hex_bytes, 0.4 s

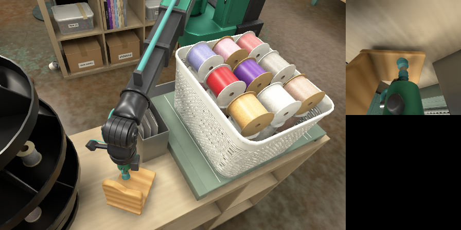R -72 649 291, 3 99 -12, 6 12 99, 0. Camera 1450, 8 77 63, 99 -10 0

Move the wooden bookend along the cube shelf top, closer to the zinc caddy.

7BA77A8377D77924F0FFF
